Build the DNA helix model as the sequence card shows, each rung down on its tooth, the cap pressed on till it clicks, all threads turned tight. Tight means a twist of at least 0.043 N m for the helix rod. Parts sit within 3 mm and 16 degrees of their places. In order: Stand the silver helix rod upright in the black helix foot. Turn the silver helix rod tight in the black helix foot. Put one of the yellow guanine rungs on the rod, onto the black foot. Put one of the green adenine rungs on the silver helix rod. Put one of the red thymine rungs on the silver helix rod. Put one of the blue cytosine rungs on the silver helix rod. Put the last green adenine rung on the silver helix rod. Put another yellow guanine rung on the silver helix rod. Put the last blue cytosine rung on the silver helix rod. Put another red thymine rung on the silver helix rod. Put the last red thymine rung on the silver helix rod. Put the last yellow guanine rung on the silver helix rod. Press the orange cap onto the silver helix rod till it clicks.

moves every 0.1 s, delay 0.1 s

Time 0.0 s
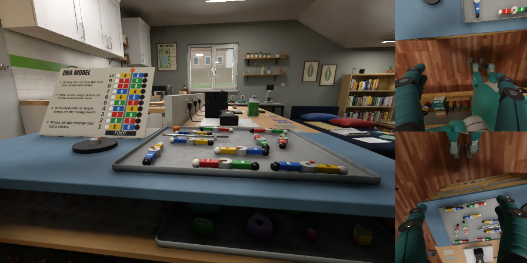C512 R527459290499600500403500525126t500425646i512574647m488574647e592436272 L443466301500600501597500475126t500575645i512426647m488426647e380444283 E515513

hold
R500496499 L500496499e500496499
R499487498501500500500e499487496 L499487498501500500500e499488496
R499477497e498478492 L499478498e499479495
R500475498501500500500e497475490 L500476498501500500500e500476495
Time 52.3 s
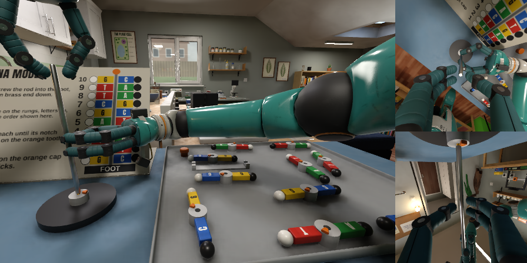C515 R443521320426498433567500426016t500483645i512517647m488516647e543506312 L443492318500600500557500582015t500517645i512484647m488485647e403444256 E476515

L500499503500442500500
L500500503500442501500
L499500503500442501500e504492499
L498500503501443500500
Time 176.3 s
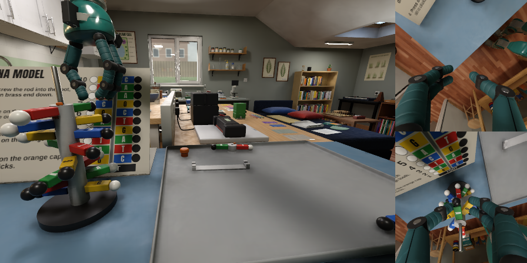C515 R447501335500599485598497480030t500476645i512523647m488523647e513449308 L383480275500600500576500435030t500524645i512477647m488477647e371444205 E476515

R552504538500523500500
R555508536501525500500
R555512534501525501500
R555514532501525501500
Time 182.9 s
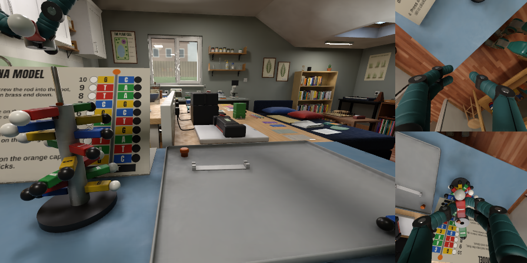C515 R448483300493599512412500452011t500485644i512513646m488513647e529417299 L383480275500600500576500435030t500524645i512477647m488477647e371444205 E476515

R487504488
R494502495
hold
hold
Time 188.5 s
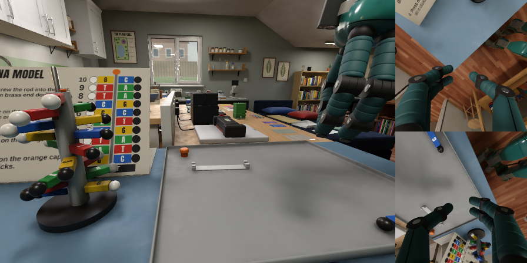C515 R540510303485599504465498406029t500476645i512522646m488523647e620444282 L383480275500600500576500435030t500524645i512477647m488477647e371444205 E476515

R563521503501485499500e527531441
R564523504501485499500e518524444
R562527504500485499500e511518453
R558530503500485499500e505507464
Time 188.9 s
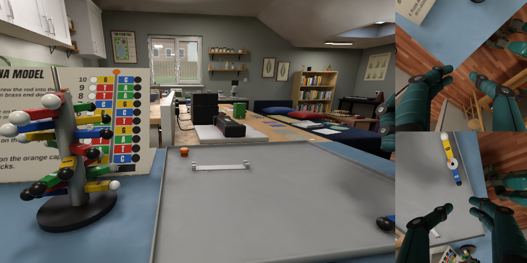C515 R567519305485599501487499401029t500476645i512522646m488523647e633457256 L383480275500600500576500435030t500524645i512477647m488477647e371444205 E476515

R548531502501488499500e501490477
R536530502501491498500e498479492
R521524501e497480502
R508517501500498499500e498490505
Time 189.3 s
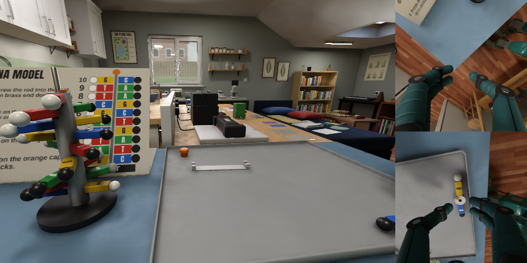C515 R588533306485599499504500400029t500476645i512522646m488523647e634455245 L383480275500600500576500435030t500524645i512477647m488477647e371444205 E476515

R502508501501499500500e499496503
hold
hold
hold
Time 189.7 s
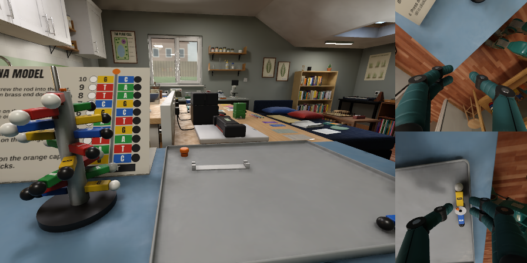C515 R590537307486599499506500400029t500476645i512522646m488523647e634452246 L383479275500600500576500435030t500524645i512477647m488477647e371444205 E476515

R500504501t500502500i500498500m500497499
R500508501m500496499
R500513502t500502501m500497500
R500516503t500503499i500497499m500497499e496492516
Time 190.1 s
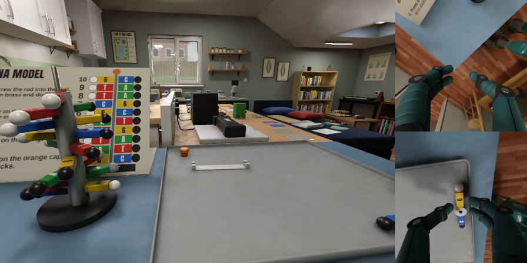C515 R590539307486599499506500400027t500477645i512521646m488521646e634452247 L383480275500600500576500435030t500524645i512477647m488477647e371444205 E476515

R500515504500498499500t500509497i500493498m500493498
R500512504500496499500t500500501i500500501m500501500
R500508504500495500500t500498501i500502501m500502501
R500506503500496500500
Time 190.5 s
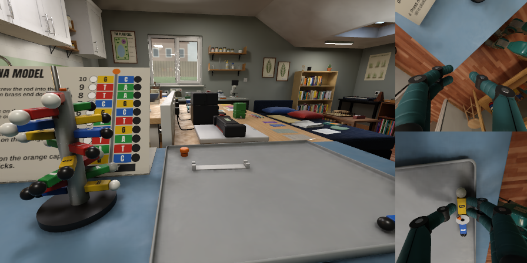C515 R590545308487599499509500400017t500483644i512517645m488517645e632449254 L383480275500600500576500435030t500524645i512477647m488477647e371444205 E476515

R500503501500498500500
R500501500500499500500
hold
Ri500503501
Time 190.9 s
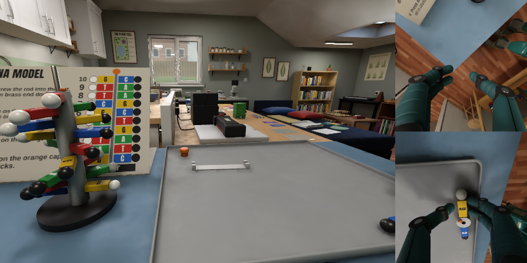C515 R590546309487599498513500401023t500479645i512519646m488520647e632449256 L383479275500600500576500435030t500524645i512477647m488477647e371444205 E476515

Rt500503500i500498501m500496500
Rt500504500i500496500m500495500
Rt500504500i500496500m500495500
Rt500504500i500495500m500495500
Rt500504500i500495500m500495500
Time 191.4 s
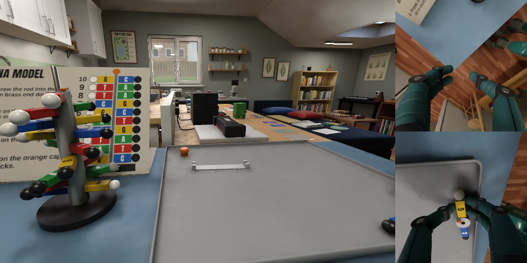C515 R590546309487599498513500401016t500482645i512515646m488516647e632449256 L383479275500600500576500435030t500524645i512477647m488477647e371444205 E476515

Rt500499500i500495500m500500499
Rt500505498i500497498m500496498
Rt500515493i500490495m500489495
Rt500524489i500485493m500482493
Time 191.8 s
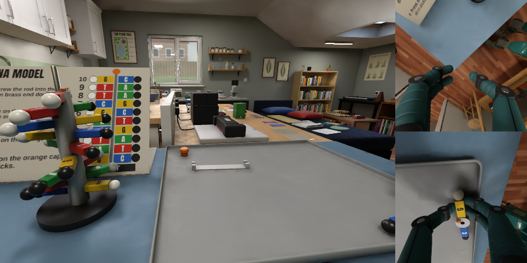C515 R590546309487599498513500401014t500483645i512513646m488515646e632449256 L383479275500600500576500435030t500524645i512477647m488477647e371444205 E476515

Rt500524488i500482492m500481492
R500499500
R500494500m500481492
R498486500
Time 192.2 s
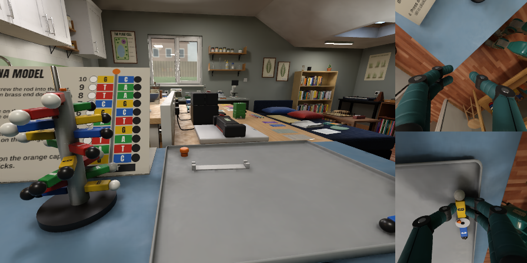C515 R590546309487599498513500401011t500485644i512513646m488514646e632449256 L383479275500600500576500435030t500524645i512477647m488477647e371444205 E476515

R492472500500501500500
R484461501500503500500e502502489
R472454501500505500500e501503497
R460451502500506501500e499501509
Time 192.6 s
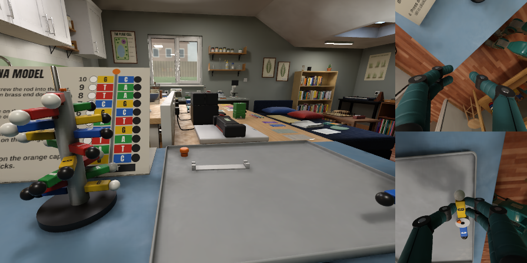C515 R585533309487599499510500401011t500485644i512513646m488514646e633449251 L383479275500600500576500435030t500524645i512477647m488477647e371444205 E476515

R451455502499508501500e496498523
R444460503499509500500e492496537
R441465503500509500500
R439468502500509501500
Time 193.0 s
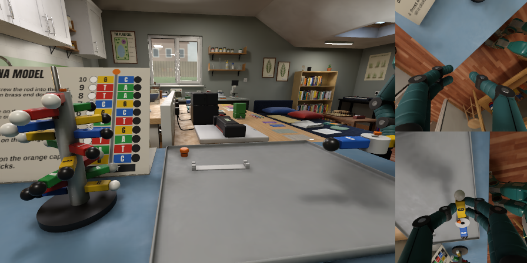C515 R563514310487599500498500400011t500485644i512513646m488514646e631449260 L383480275500600500576500435030t500524645i512477647m488477647e371444206 E476515

R438472502499510501500
R436474502499510501500
R435475503500511501500
R435476503500511501500e450480549
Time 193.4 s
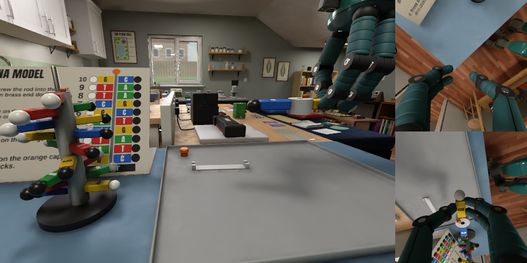C515 R536501310487599502484500401011t500485644i512513646m488514646e619443284 L383479275500600500576500435030t500524645i512477647m488477647e371444205 E476515

R435478502500510501500e443478543
R435479502500510501500e442480536
R435480502500509501500e438482530
R434481503500509501500e437483523
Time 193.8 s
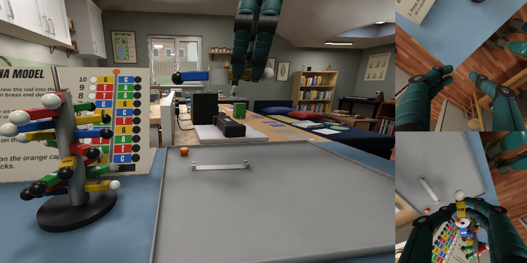C515 R508492311487599504469500405011t500485644i512513646m488514646e595434303 L383480275500600500576500435030t500524645i512477647m488477647e371444206 E476515

R433483503500508501500e434483516
R434486502501507500500e434489512
R442490502501505501500e442491505
R452495502500504501500e453496502
